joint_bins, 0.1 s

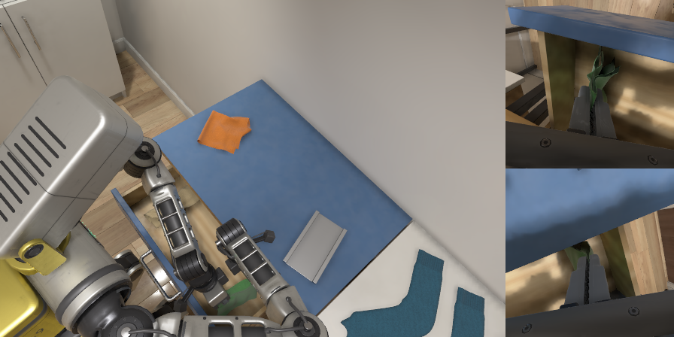R joints 85 51 -111 122 -116 92 88, 353 -269 806, 6 -40 -92, -21 -90 38, 2. L joints 74 -21 -109 86 -123 58 -74, 257 -252 782, 14 -41 -90, 24 90 -37, 3. Torso joints 369. Base. Camera 96 -360 1789, 45 28 -85, 67 -73 11

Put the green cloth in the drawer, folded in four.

125 119 128 123 128 129 132 0 127 135 126 134 123 126 131 0 128 128 128 128
